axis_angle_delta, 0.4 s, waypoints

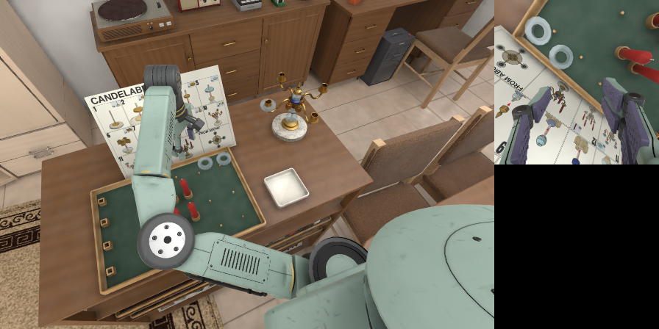R 724 227 151, 1 -1 -100, -74 68 -1, 68. Base. Camera 211 206 763, 52 -19 -83, -32 -95 2

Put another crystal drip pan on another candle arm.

position: -2.5 12.1 -5.6; rotation: 0.04 0.04 1.00 14.3
